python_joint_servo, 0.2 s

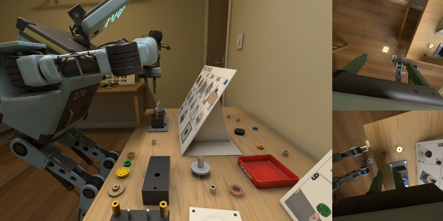R joints 128 5 -82 95 -85 98 1, 440 52 145, 0 0 -100, 100 0 0, 28. L joints 136 66 -74 109 105 -114 47, 448 363 248, 0 0 -100, 0 -100 0, 110. Torso joints 308. Base. Camera 570 -757 297, -6 95 -30, 100 5 -5
right.servo_j([2.226, 0.089, -1.433, 1.659, -1.487, 1.708, 0.013])
right.gripper.move(0.028)
left.servo_j([2.371, 1.154, -1.290, 1.900, 1.827, -1.989, 0.813])
left.gripper.move(0.110)
torso.move(0.308)
base.move(0.000, 0.000, 0.000)

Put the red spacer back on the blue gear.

right.servo_j([2.200, 0.016, -1.460, 1.619, -1.521, 1.676, 0.039])
base.move(0.000, 0.000, -0.001)
